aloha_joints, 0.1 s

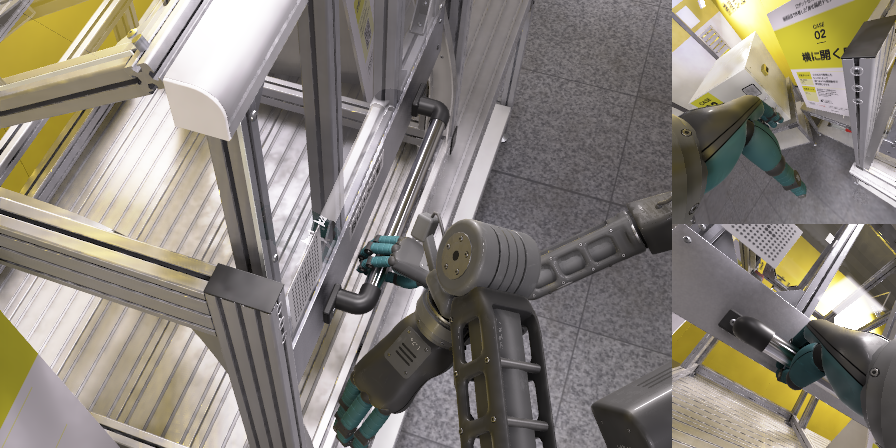R joints 35 75 -68 107 -59 -44 133, 605 -388 1180, 83 0 -56, 56 -1 83, 0, tips 16 42 122, 21 55 124, 4 57 124, -13 56 122. L joints 142 0 -103 72 -68 115 -61, 458 -22 1576, 1 -5 -100, -51 -86 3, 96, tips 15 12 123, 21 -106 124, 4 -106 125, -13 -107 122. Torso joints 580. Camera 356 348 2478, 21 -51 -83, -94 -35 -2
[2.485, 0.006, -1.798, 1.250, -1.195, 2.010, -1.064, 1.00, 0.015, 0.012, 0.123, 0.021, -0.106, 0.124, 0.004, -0.106, 0.125, -0.013, -0.107, 0.122, 0.606, 1.311, -1.188, 1.864, -1.025, -0.775, 2.323, 0.00, 0.016, 0.042, 0.122, 0.021, 0.055, 0.124, 0.004, 0.057, 0.124, -0.013, 0.056, 0.122, 0.580]

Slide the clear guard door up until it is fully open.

[2.484, 0.006, -1.798, 1.250, -1.194, 2.010, -1.063, 1.00, 0.015, 0.012, 0.123, 0.021, -0.106, 0.124, 0.004, -0.106, 0.125, -0.013, -0.107, 0.122, 0.611, 1.318, -1.183, 1.873, -1.012, -0.769, 2.314, 0.00, 0.019, 0.063, 0.111, 0.020, 0.042, 0.118, 0.004, 0.049, 0.121, -0.012, 0.053, 0.122, 0.580]
